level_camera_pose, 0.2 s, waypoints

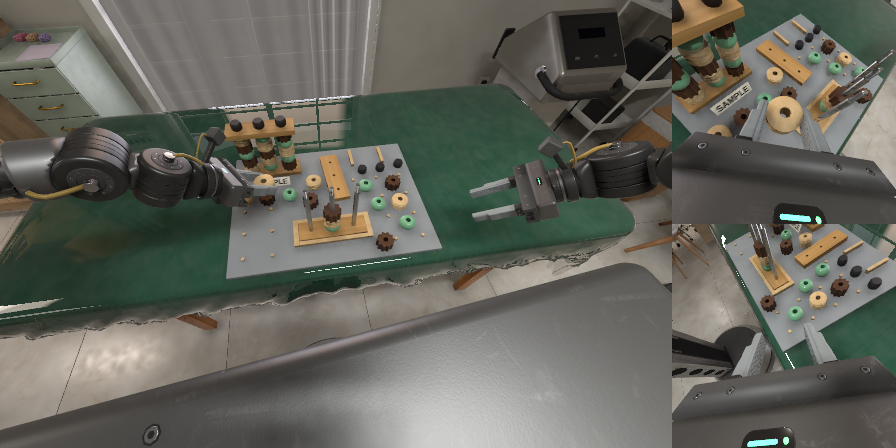R 306 426 322, -75 65 16, 20 0 98, 54. L -166 433 388, 56 64 52, 68 0 -73, 44. Camera 599, 0 84 54, 100 0 0
R576606331425565516520500598054 L458608347556564552568500427044

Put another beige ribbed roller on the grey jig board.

R577606331 L452618348552564556573500432041
